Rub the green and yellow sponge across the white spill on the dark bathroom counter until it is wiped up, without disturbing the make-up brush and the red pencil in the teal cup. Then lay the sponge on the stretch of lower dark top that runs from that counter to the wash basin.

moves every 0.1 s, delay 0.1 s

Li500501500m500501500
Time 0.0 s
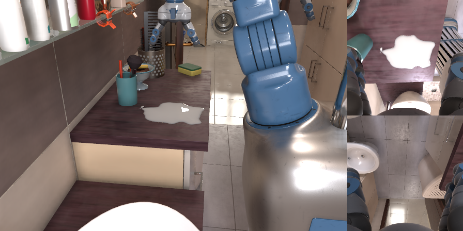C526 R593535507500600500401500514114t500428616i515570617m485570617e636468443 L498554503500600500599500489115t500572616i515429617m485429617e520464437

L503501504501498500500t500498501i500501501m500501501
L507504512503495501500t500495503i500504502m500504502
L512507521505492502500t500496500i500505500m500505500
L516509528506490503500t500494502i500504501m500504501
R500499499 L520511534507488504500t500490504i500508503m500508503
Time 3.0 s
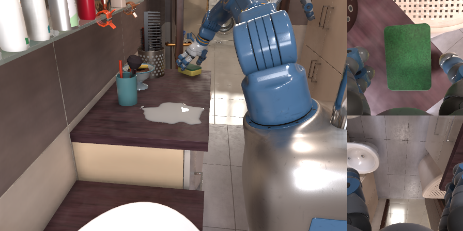C526 R593535507500600500401500514114t500428616i515570617m485570617e636468443 L517598577464588531573506568089t500556616i515445617m485445617e551522489

hold
hold
Lt500499500i500501500m500501500
Lt500493500i500507500m500507500
L500500500t500488500i500512500m500512500
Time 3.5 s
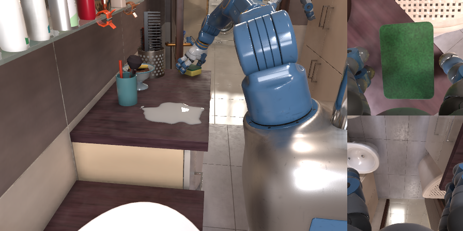C526 R593534507500600500401500514114t500428616i515570617m485570617e636468443 L516601577464588531573506568088t500556616i515445617m485445617e550526490

Lt500488500i500513500m500513500
Lt500488500i500512500m500512500
Lt500488500i500512500m500512500
Lt500498500i500501500m500501500
Lt500494499i500504499m500505499
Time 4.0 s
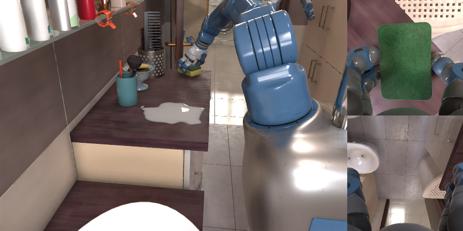C526 R593535507500600500401500514114t500428616i515570617m485570617e636468443 L516601577464588531573506568058t500541616i515460617m485460617e550526490

Lt500490498i500508499m500508499
Lt500487497i500510498m500511498
Li500509498
Lt500490497i500509498m500510498
Lt500491498i500508499m500509498
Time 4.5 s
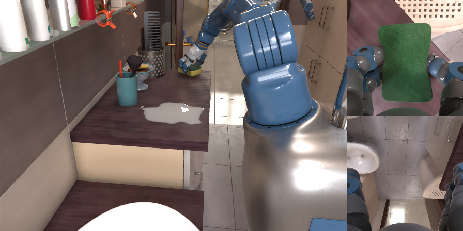C526 R593535507500600500401500514114t500428616i515570617m485570617e636468443 L516601577464588531573506568045t500533615i515466616m485465617e550526490

hold
Lm500507499
Lt500496500i500504500m500505500
Lt500498500i500502500m500504500
L500499499t500500501i500501500m500502500
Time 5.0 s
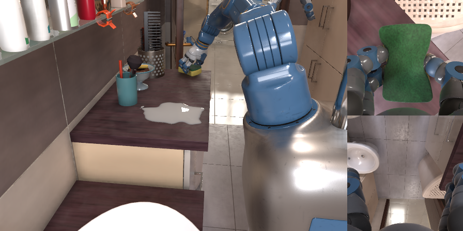C526 R593535507500600500401500514114t500428616i515570617m485570617e636468443 L516601577464588531573506568039t500530615i515470616m485468617e550526490

R500496499e500496500 L500496499e498496500
R500489499e500489500 L500489500t500499500i500501500e498490500
R500483499e500483500 L500482500t500499500i500500501m500502500e499484500
R500478499e500480500 L500478499e500480500
R500473499e500479499 L499473499e500476499
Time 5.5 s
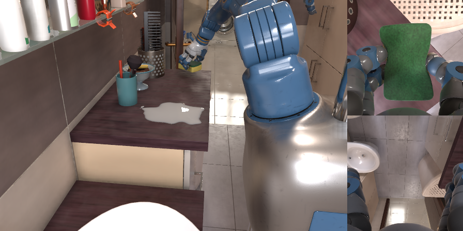C526 R593529507500600500401500514114t500428616i515570617m485570617e636464443 L516595578464588531573506568044t500534616i515468617m484467618e550522490

R500475500e500480500 L500475499m500502499e500477500
R499480499e500481500 L500479499e500480500
R499483500e500481500 L500482499e500483500
R500482500e500481500 L500482500e500482500
R500480499e500480500 L500481500e500482500
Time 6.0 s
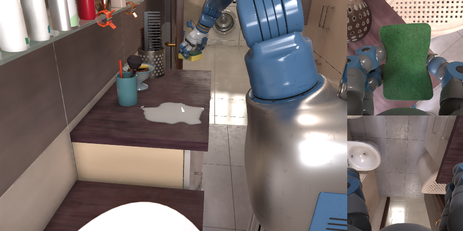C526 R593517507500600500401500514114t500428616i515570617m485570617e636453443 L516583577464588531573506568045t500534616i515467618m484466618e550510490

R500479499e500480500 L500478499t500498499e500480500
R500480499e500480500 L500479499e500480500
R500481499e500480500 L500481499e500482500
R500481499e500480500 L500481499e500482500
R500480499e500481500 L500480500e499481500
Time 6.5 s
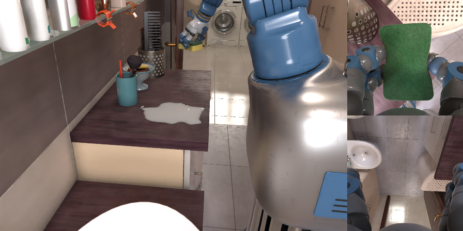C526 R593506507500600500401500514114t500428616i515570617m485570617e636442443 L516572577464588531573506568046t500535616i515467618m484466618e550499490

R500483499e500481501 L500483500e499483500
R500489499e500484502 L499489499i500501499e500488501
hold
hold
R500499500
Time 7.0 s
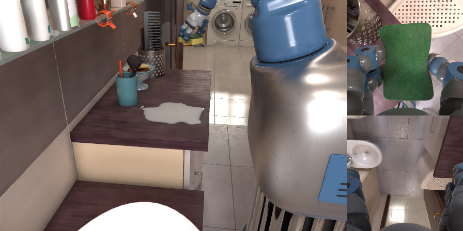C526 R593500507500600499401500514114t500428616i515570617m485570617e636433443 L516566577464588531573506568047t500536616i515467618m484466618e550491490

hold
hold
L501501491
L502504483500501500500
L503506474
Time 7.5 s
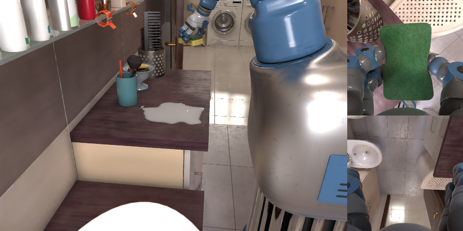C526 R593500507500600500401500514114t500428616i515570617m485570617e636433443 L517567575464588531573506568047t500536616i515466618m484466618e551489489

L503509466499501500500
L503511458499502500500
L503513453
L503514451500501501500
L503514451499502501500
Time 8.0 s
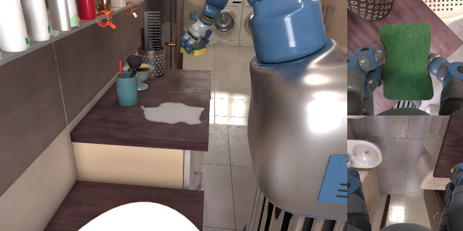C526 R593500507500600499401500514114t500428616i515570617m485570617e636433443 L518573554465588532575506566047t500536616i515466618m484466618e559474485

L503514450499502500500
L503515450
L503516450499502500500
L503515450
L503514451499501500500
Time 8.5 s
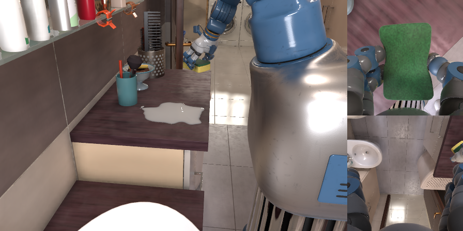C526 R593500507500600499401500514114t500428616i515570617m485570617e636433443 L520582526466588533578507562047t500536616i515466618m484466618e565467480

L503514451499502501500e513505499
L503515451e515510500
L503515451500502500500e512512502
L503513454e508514503
L502511459499501500500e506515503
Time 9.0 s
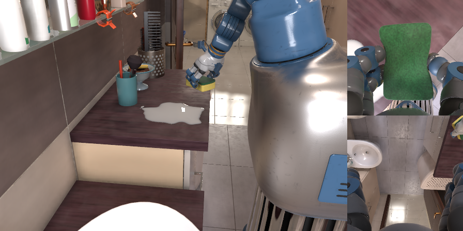C526 R593500507500600500401500514114t500428616i515570617m485570617e636433443 L522590499467588534580508560047t500536616i515466618m484466618e572471480

L501510467499501500500e501513504
L501507475500501500500e495509505
L501504483e495506504
L500503490
hold
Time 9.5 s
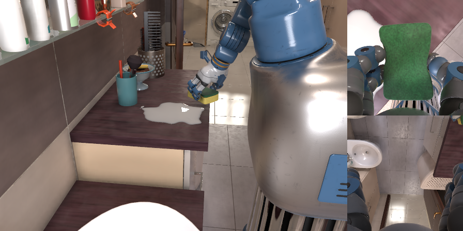C526 R593499507500600500401500514114t500428616i515570617m485570617e636433443 L523594485467588534581508559047t500536616i515466618m484466618e572476482

hold
L501500500
hold
L500501499
L500507497500501500500
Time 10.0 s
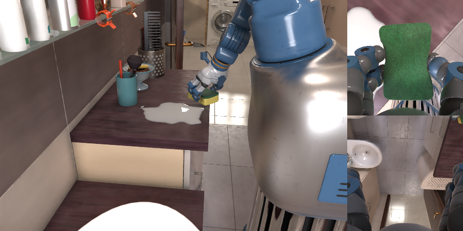C526 R593500507500600500401500514114t500428616i515570617m485570617e636433443 L523594484467588534581508558047t500536616i515466618m484466618e572477482

L501514495e495515506
L501517495e492517507
L498516496e491516507
L487510501500501500500e485511507
L476503507500503500500e476505507
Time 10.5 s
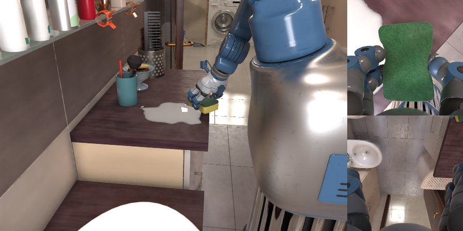C526 R593499507500600500401500514114t500428616i515570617m485570617e636433443 L522602483467588534581508558047t500535616i515467617m484466617e569485485

L467501511500503500500e468502507
R498500500 L463501512500503500500i500502500e465502506
L463501512500503500500e465499505
L464500512500503500500e467499503
L464500512500503500500
